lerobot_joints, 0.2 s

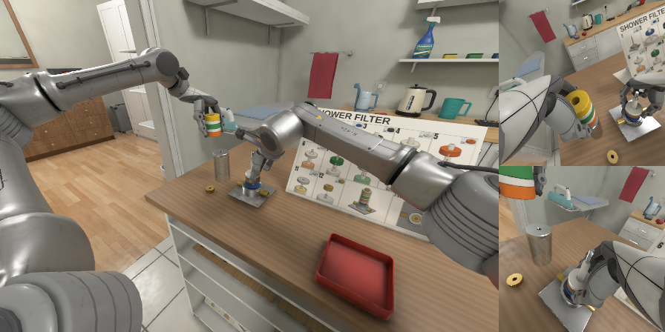R joints 101 2 -61 57 -113 64 -116, 581 361 952, -11 32 -94, 94 34 1, 40, tips 14 20 134, 26 77 136, 7 77 135, -11 44 64. L joints 121 108 -103 104 112 -63 24, 562 512 1081, 0 -28 -96, -100 0 0, 40, tips 14 -21 134, 26 -77 135, 7 -77 135, -11 -47 60. Torso joints 552. Head 35 28. Camera 129 57 1279, 72 51 -47, 58 -81 0
{"right_j1.pos": 100.6, "right_j2.pos": 1.9, "right_j3.pos": -61.5, "right_j4.pos": 56.6, "right_j5.pos": -112.6, "right_j6.pos": 64.4, "right_j7.pos": -115.6, "right_grip.pos": 39, "right_thumb_x.pos": 13.6, "right_thumb_y.pos": 20.4, "right_thumb_z.pos": 134.3, "right_index_x.pos": 26.4, "right_index_y.pos": 76.6, "right_index_z.pos": 135.7, "right_middle_x.pos": 6.6, "right_middle_y.pos": 77.3, "right_middle_z.pos": 135.3, "right_ring_x.pos": -10.6, "right_ring_y.pos": 43.8, "right_ring_z.pos": 63.6, "left_j1.pos": 121.0, "left_j2.pos": 107.7, "left_j3.pos": -102.9, "left_j4.pos": 104.2, "left_j5.pos": 112.1, "left_j6.pos": -62.6, "left_j7.pos": 24.1, "left_grip.pos": 38, "left_thumb_x.pos": 13.7, "left_thumb_y.pos": -21.0, "left_thumb_z.pos": 134.0, "left_index_x.pos": 25.5, "left_index_y.pos": -76.9, "left_index_z.pos": 135.4, "left_middle_x.pos": 7.0, "left_middle_y.pos": -76.5, "left_middle_z.pos": 135.5, "left_ring_x.pos": -11.0, "left_ring_y.pos": -46.8, "left_ring_z.pos": 60.3, "t1.pos": 552.4, "pan.pos": 35.5, "tilt.pos": 28.0}

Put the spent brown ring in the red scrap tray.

{"right_j1.pos": 101.9, "right_j2.pos": 2.3, "right_j3.pos": -60.7, "right_j4.pos": 56.0, "right_j5.pos": -111.5, "right_j6.pos": 65.4, "right_j7.pos": -116.4, "right_grip.pos": 24, "right_thumb_x.pos": 15.6, "right_thumb_y.pos": 41.5, "right_thumb_z.pos": 129.2, "right_index_x.pos": 24.8, "right_index_y.pos": 65.5, "right_index_z.pos": 133.4, "right_middle_x.pos": 6.4, "right_middle_y.pos": 67.0, "right_middle_z.pos": 132.3, "right_ring_x.pos": -10.5, "right_ring_y.pos": 44.6, "right_ring_z.pos": 61.6, "left_j1.pos": 121.0, "left_j2.pos": 107.7, "left_j3.pos": -102.8, "left_j4.pos": 104.1, "left_j5.pos": 112.1, "left_j6.pos": -62.6, "left_j7.pos": 24.1, "left_grip.pos": 24, "left_thumb_x.pos": 13.7, "left_thumb_y.pos": -42.5, "left_thumb_z.pos": 129.1, "left_index_x.pos": 24.7, "left_index_y.pos": -65.6, "left_index_z.pos": 133.6, "left_middle_x.pos": 7.4, "left_middle_y.pos": -66.7, "left_middle_z.pos": 132.5, "left_ring_x.pos": -11.0, "left_ring_y.pos": -46.2, "left_ring_z.pos": 60.4, "t1.pos": 552.4, "pan.pos": 35.5, "tilt.pos": 28.0}
